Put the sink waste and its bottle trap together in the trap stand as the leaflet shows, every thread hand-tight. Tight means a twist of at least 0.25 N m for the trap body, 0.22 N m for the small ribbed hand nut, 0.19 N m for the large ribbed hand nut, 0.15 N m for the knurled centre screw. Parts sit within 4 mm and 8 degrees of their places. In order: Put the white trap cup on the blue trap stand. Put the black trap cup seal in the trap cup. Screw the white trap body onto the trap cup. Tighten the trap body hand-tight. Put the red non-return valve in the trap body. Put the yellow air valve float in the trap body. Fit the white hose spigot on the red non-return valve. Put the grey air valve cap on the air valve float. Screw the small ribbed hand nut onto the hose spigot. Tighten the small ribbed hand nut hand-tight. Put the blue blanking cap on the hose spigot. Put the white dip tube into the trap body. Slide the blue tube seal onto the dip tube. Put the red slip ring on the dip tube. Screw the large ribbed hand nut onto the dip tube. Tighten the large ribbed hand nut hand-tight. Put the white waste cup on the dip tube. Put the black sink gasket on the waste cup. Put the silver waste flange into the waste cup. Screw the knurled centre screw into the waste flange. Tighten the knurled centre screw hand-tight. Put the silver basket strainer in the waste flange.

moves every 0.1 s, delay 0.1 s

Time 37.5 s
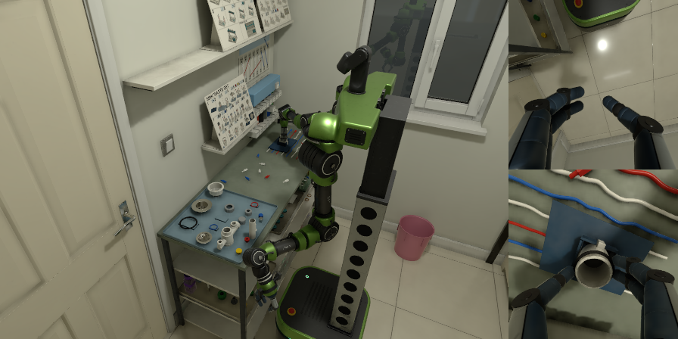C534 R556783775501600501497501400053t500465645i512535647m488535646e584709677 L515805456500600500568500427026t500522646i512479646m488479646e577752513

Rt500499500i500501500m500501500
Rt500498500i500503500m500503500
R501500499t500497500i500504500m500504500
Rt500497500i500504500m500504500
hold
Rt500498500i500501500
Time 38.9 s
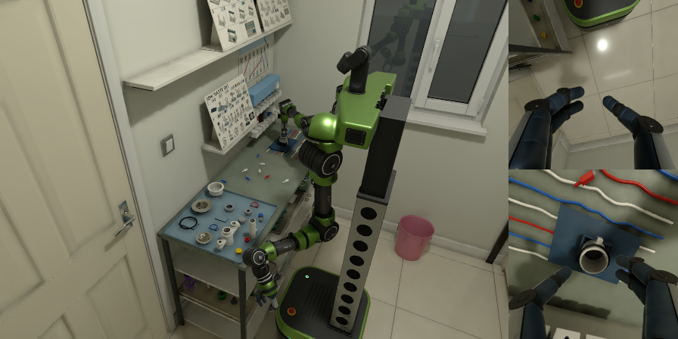C534 R556773775500600500497500400063t500460645i512539647m488539646e585711676 L515805456500600500568500427026t500522646i512479646m488479646e577752513

hold
hold
R496498489500499500500t500503500i500497500m500498500
R492498476501497500500t500505500i500495500m500495500
R484499454500495500500i500495500
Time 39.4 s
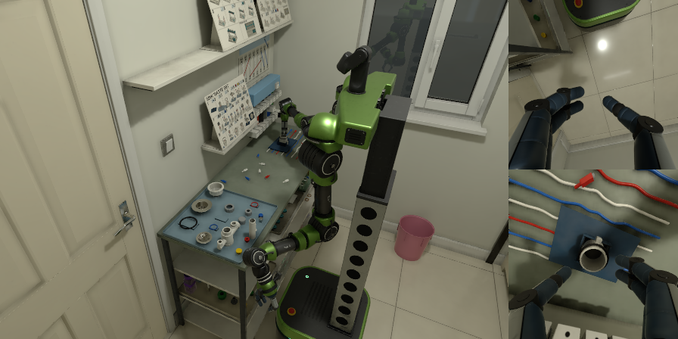C534 R556772774500600500497500400062t500460645i512539647m488539646e585712675 L515805456500600500568500427026t500522646i512479646m488479646e577752513

R478498435500493500500t500501500i500499500m500499500
R473498420500491500500t500505499i500496499m500496499
R470497412500489500500t500502500i500498500m500499500
R469497408500488500500t500505500i500496500m500496500
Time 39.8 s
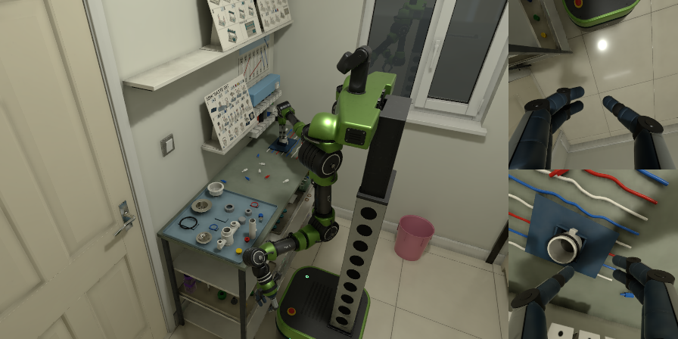C534 R550772758500600500504500400054t500464645i512535647m488535646e586727661 L515805456500600499568499427026t500522646i512479646m488479646e577752513

R469497407499487500500t500499500i500500501m500500501
R469498407499486500500t500499500i500501500
R469498408499485500500i500501500
R469498408499484500500
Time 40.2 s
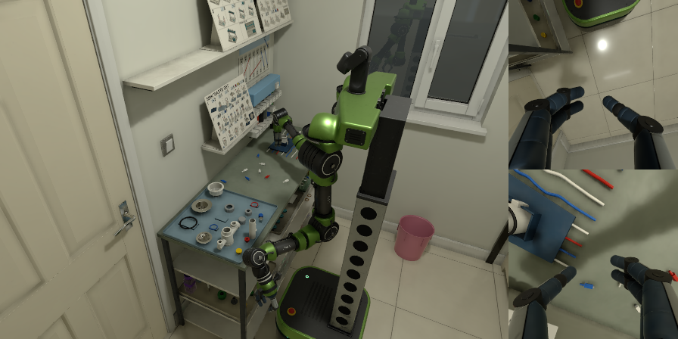C534 R541771733500600501515501401049t500467645i512533647m488533647e587741642 L515805456500600500568499427026t500522646i512479646m488479646e577752513

R468498408499483500500
R468498408499482500500
R468498409499481500500
R469498409499480500500
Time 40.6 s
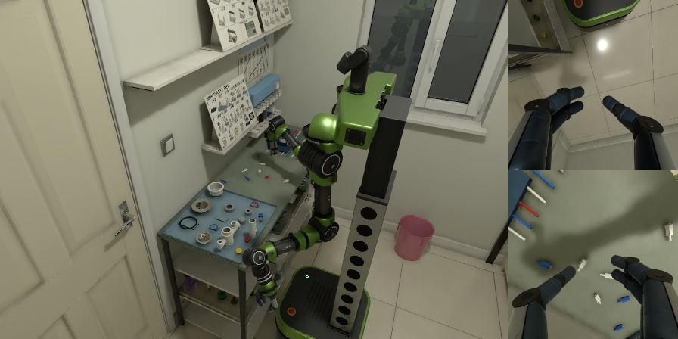C534 R531771705500600501532501405051t500466645i512533647m488534647e590748625 L515805456500600500568499427026t500522646i512479646m488479646e577752513

R469498409499479500500
R469499408499478500500
R469499408499477500500
R468499409499477500500
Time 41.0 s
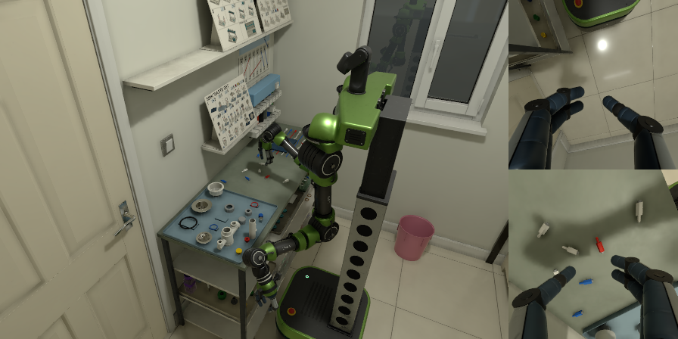C534 R519770673500600501554501416051t500466645i512533647m488534647e594751614 L515805456500600500568499427026t500522646i512479646m488479646e577752513

R468498409499476500500
R468498409499476500500
R468498408499475500500
R468498408498476500500
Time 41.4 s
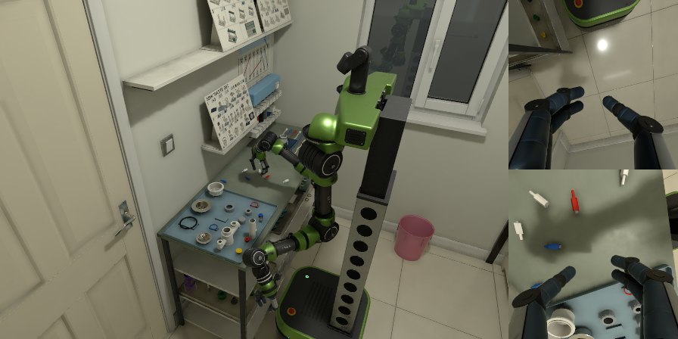C534 R509770644500600501573501432051t500466645i512533647m488534647e596752608 L515805456500600500568499427026t500522646i512479646m488479646e577752513

R468498408498476500500
R468498408499476501500
R468499408499477501500
R468499408499478501500
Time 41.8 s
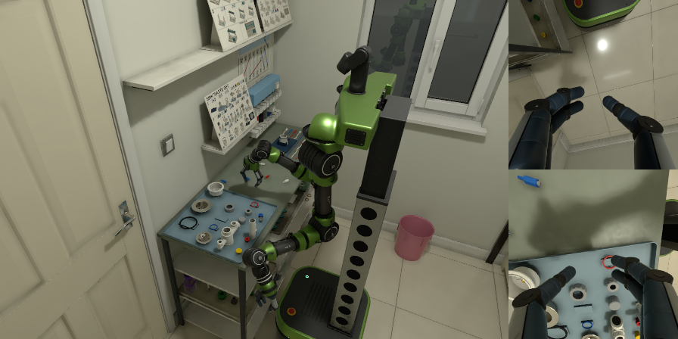C534 R499769616500600501588500453051t500466645i512533647m488534647e592751603 L515805456500600500568500427026t500522646i512479646m488479646e577752513

R468498408499479500500
R468498408499479500500
R467498408499480500500
R468498408499482501500
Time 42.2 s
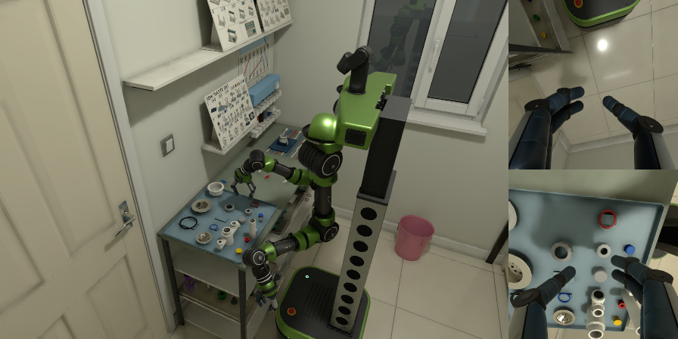C534 R489769588500600501597500475051t500466645i512533647m488534647e583748597 L515805456500600500568500427026t500522646i512479646m488479646e577752513

R468497408499483501500
R469497409499484501500
R470497412499485501500
R475498427499488500500
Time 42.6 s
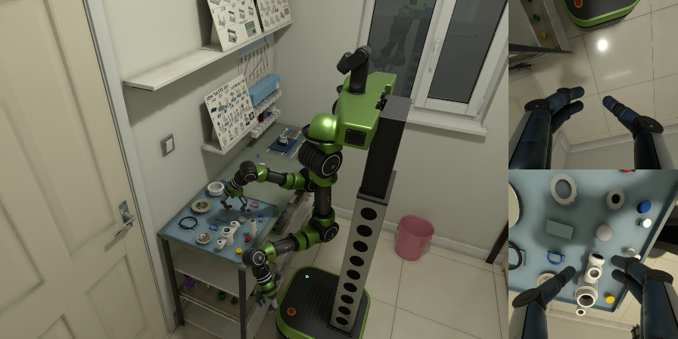C534 R478769560500600501600500494051t500466645i512533647m488534647e572743587 L515805455500600500568500427026t500522646i512479646m488479646e577752513

R482498445499492500500
R489498467
R495498483499498501500
hold
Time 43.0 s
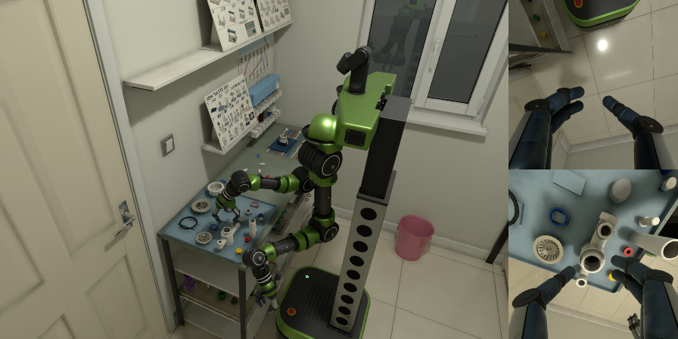C534 R472768541501600501600499504051t500466645i512533647m488534647e563736578 L515805455500600500568500427026t500522646i512479646m488479646e577752513

hold
hold
hold
hold
hold
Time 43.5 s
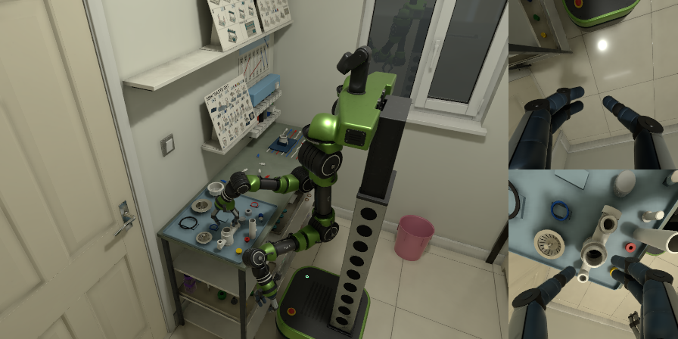C534 R471768538500600500600500505051t500466645i512533647m488534647e563735577 L515805455500600500568500427026t500522646i512479646m488479646e577752513

R502499502
hold
R502500502
hold
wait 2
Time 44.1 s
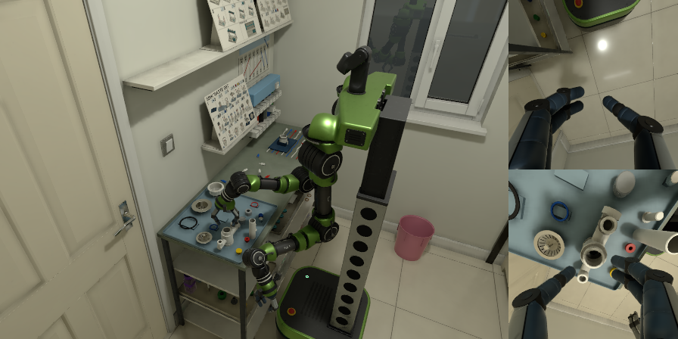C534 R471768539500600500600500505051t500466645i512533647m488534647e563735577 L515805455500600500568500427026t500522646i512479646m488479646e577752513

R501506501500500499500
R500513501500500497500
R500520501
R500524500
R501525500
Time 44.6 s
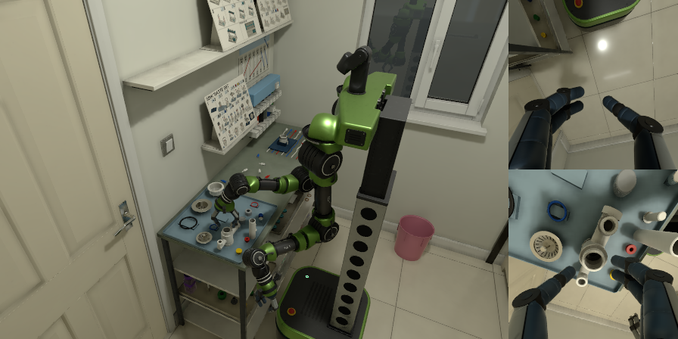C534 R471772539502600500600498505051t500466645i512533647m488534647e562735577 L515805455500600500568500427026t500522646i512479646m488479646e577752513

R501522500
R501515500
hold
hold
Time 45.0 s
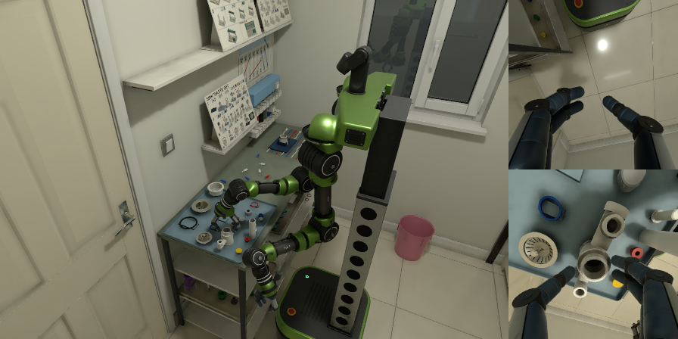C534 R471779539503600500600497505051t500466645i512533647m488534647e563736578 L515805455500600500568500427026t500522646i512479646m488479646e577752513

hold
hold
hold
Rt500505501i500495500m500495500
hold
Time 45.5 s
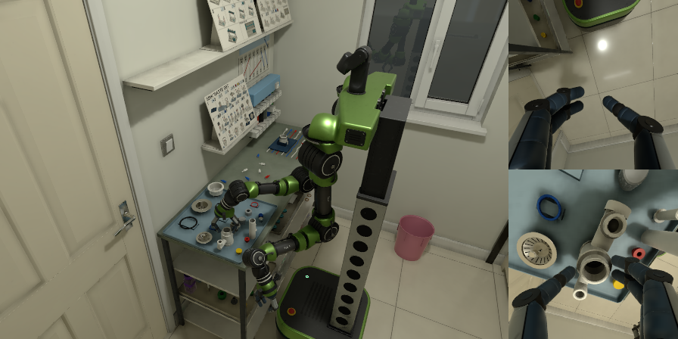C534 R471780538503600500600497505051t500466645i512533647m488534647e563736578 L515805455500600500568500427026t500522646i512479646m488479646e577752513

R501499501t500505500i500495500m500494500
Rt500506500i500495500m500494500
Rt500506500i500495500m500494500
Rt500506500i500495500m500494500
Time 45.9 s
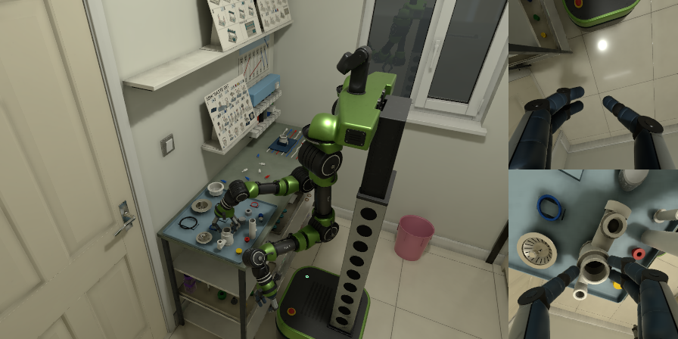C534 R470780539503600500600497505038t500472646i512528647m488528647e563736578 L515805455500600500568500427026t500522646i512479646m488479646e577752513

Rt500502499i500499499m500498499
Rt500512496i500491497m500490497
Rt500522491i500483495m500482494
Rt500529487i500477493m500476492
Ri500478493
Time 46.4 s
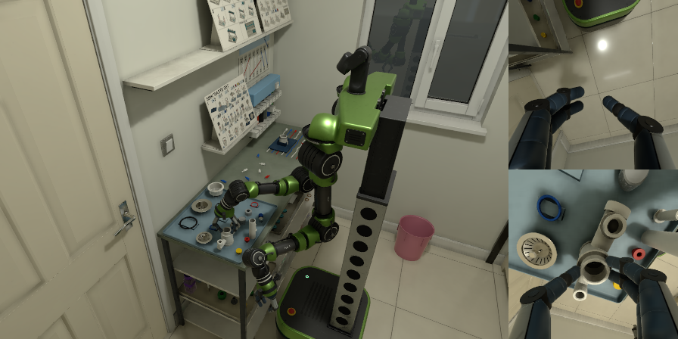C534 R470780539503600500600497505033t500476645i512526646m488526647e563736578 L515805455500600500568500427026t500522646i512479646m488479646e577752513

Rt500525490i500480494m500478493
Rt500518494i500484496m500482495
hold
Ri500484495
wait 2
R502488501
R503478504500503500500
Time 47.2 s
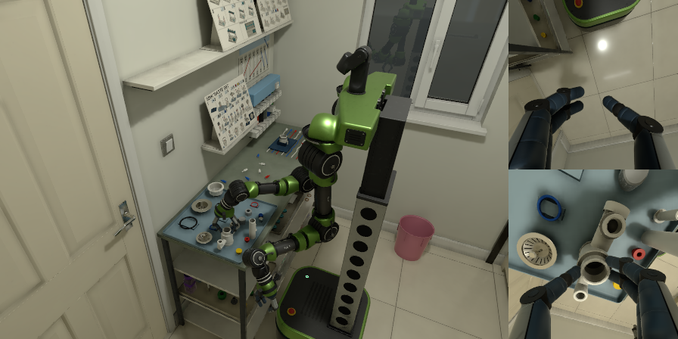C534 R470780539503600500600497505033t500476645i512525646m488526647e563736578 L515805455500600500568500427026t500522646i512479646m488479646e577752513

R509471517501516500500
R516471534501532500500
R523477548501546500500t500522492i500482494m500480494
R526484556501554501500t500524490i500480493m500478492
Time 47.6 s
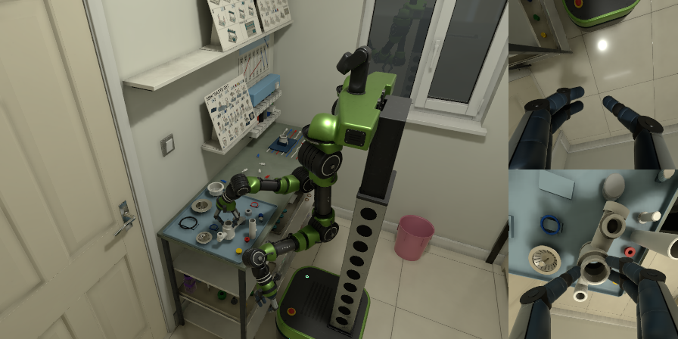C534 R473772544503600500599497486033t500476645i512525646m488526647e564736579 L515805455500600500568500427026t500522646i512479646m488479646e577752513

R528490559500558504500t500527488i500478492m500476491
R528493559498559508500
R528494556494556515500t500527489
R527495554490553522500
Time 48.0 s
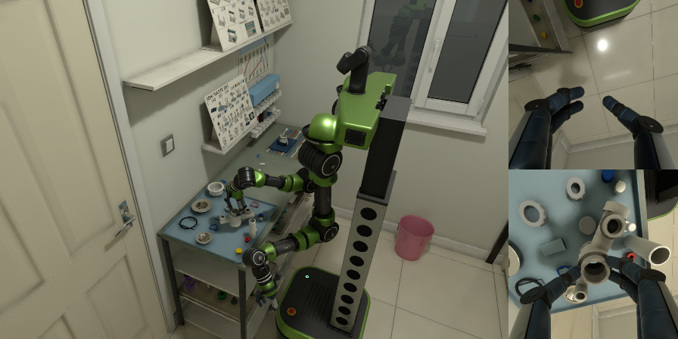C534 R481769562497600498573501432032t500476644i512525646m488526646e570741583 L515805455500600500568500427026t500522646i512479646m488479646e577752513

R527496551486550528500
R527496549484548531500
R526496548481546531500
R526496548479545530500
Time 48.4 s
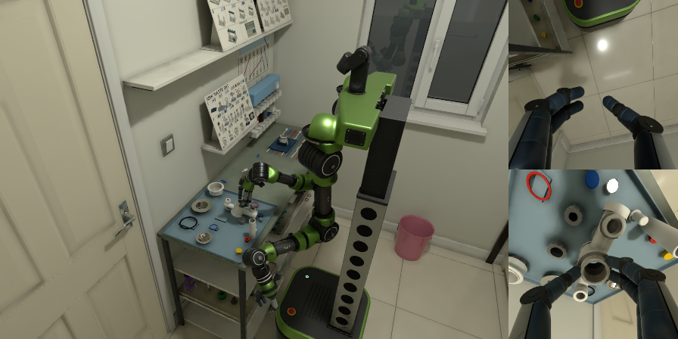C534 R489767578465593493526502403032t500476645i512525646m488526646e585749592 L515805455500600500568500427026t500522646i512479646m488479646e577752513

R526496550477546527500
R526496551475546524500
R526496552473546522500
R526496552471545520500
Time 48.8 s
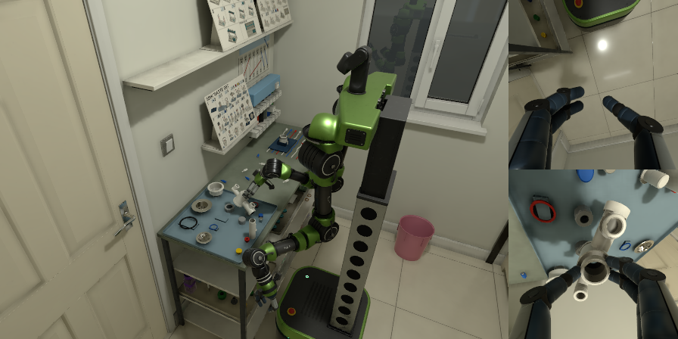C534 R496766593436577496480478405032t500476645i512525646m488526646e602753599 L515805455500600500568500427026t500522646i512479646m488479646e577752513

R526495552470544518500
R527495552469543516500
R526495552468543514500
R526495552467543513500
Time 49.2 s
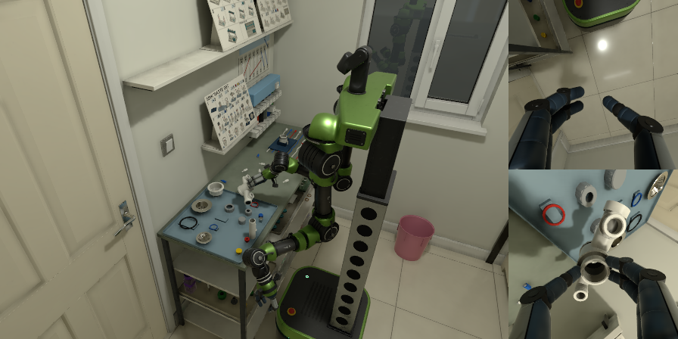C534 R503765610423563507448443436032t500476645i512525646m488526646e615753603 L515805456500600500568500427026t500522646i512479646m488479646e577752513

R526495552467542512500
R525495552467542511500
R525495552467541511500
R525494552467541512500
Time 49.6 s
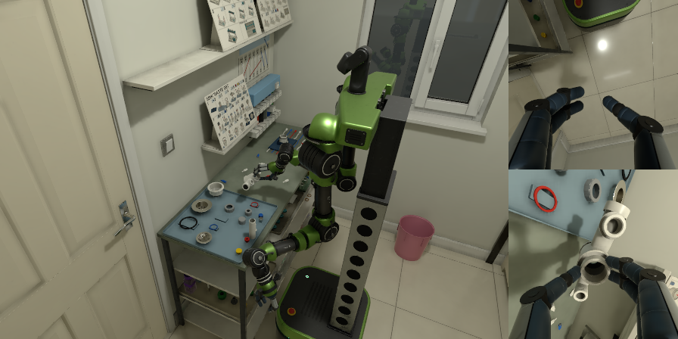C534 R511763627421558521439421488032t500476645i512525646m488526646e622753601 L515805456500600500568500427026t500522646i512479646m488479646e577752513

R525494552467541513500
R525494552468541514500
R524494552468541514500
R524494553468542515500
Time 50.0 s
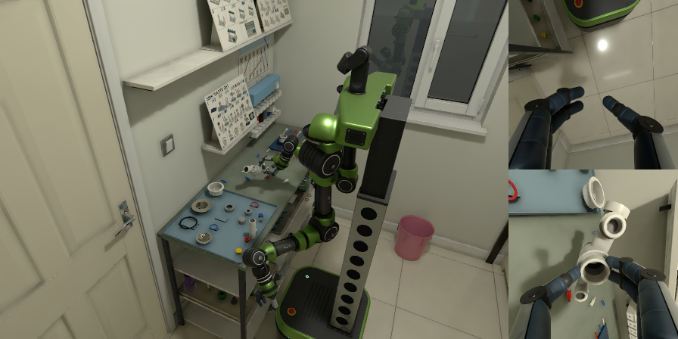C534 R518762643426557535458419541032t500476645i512525646m488526646e623752598 L515805456500600500568500427026t500522646i512479646m488479646e577752513

R523494555469542515500
R523493558469543514500
R523492563470543513500
R523490568470544512500
